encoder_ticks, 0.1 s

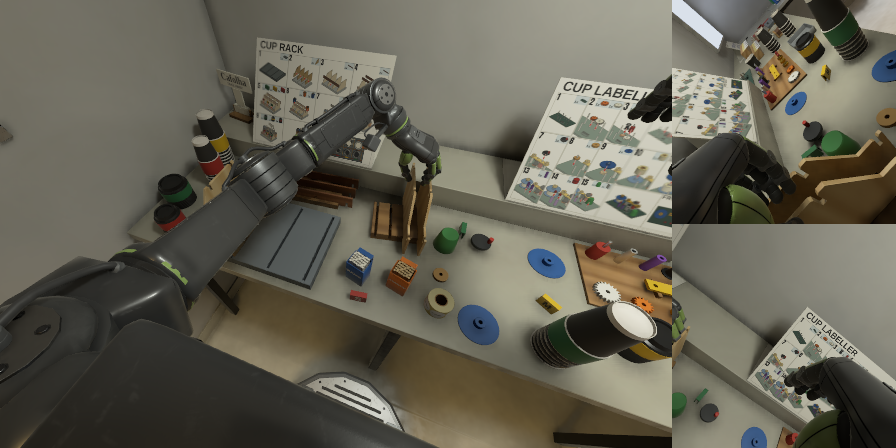R joints 92 47 -46 106 -109 112 -134, 475 -242 433, 0 0 -100, 100 0 0, 96, tips 15 -12 123, 21 106 124, 4 106 125, -13 107 122, -28 104 102. L joints 71 8 -50 45 87 -75 -68, 620 2 168, 12 -12 -99, 2 99 -12, 21, tips 15 -29 124, 21 -65 126, 4 -65 125, -13 -65 122, -27 -67 109. Torso joints 425. Base. Head 20 52. Camera 95 24 607, 58 21 -79, 34 -94 0
3096,2583,1526,3254,810,3318,527,96,15,-12,123,21,106,124,4,106,125,-13,107,122,-28,104,102,2855,2134,1482,2557,3032,1192,1273,21,15,-29,124,21,-65,126,4,-65,125,-13,-65,122,-27,-67,109,425,0,0,2048,2277,2640

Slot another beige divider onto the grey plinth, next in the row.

3096,2583,1526,3254,809,3318,527,96,15,-12,123,21,106,124,4,106,125,-13,107,122,-28,104,102,2853,2135,1482,2557,3032,1193,1271,9,16,-39,122,21,-59,125,4,-63,125,-12,-61,122,-27,-63,109,425,0,0,2048,2275,2639
